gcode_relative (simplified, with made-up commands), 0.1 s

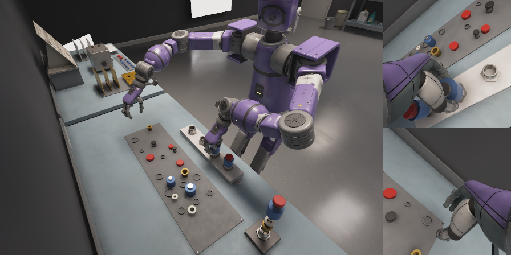R 591 -301 162, 0 0 -100, 98 17 0, 50, tips 15 14 124, 24 79 125, 6 79 125, -10 40 66. L 353 53 83, -24 0 -97, -97 -3 24, 46, tips 16 -15 124, 24 -76 125, 6 -76 125, -10 -40 59. Base. Camera 814 573 789, -41 -64 -65, -83 55 -2

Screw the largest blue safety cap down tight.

T2 G91 G1 X0.0 Y0.0 Z0.0 A-0.1 B0.0 C-12.6 S31.6
T2 M100 (ring) 0.0 -0.5 -1.0
